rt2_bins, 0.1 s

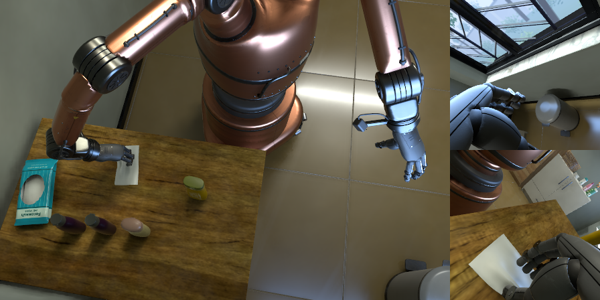R 101 -585 25, 1 2 -100, 50 86 2, 28, tips 13 19 104, 17 60 105, 4 60 105, -10 60 102. L 607 -63 292, 0 0 -100, -100 0 0, 81, tips 13 10 103, 18 -89 104, 3 -89 105, -11 -90 102. Camera 628 -536 1131, -30 19 -93, 58 81 -2

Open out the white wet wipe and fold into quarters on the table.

0 123 131 127 127 128 128 138 128 126 128 128 129 128 128 130 128 128 129 128 128 128 128 128 128 128 0 128 128 128 128 128 128 128 128 128 128 128 128
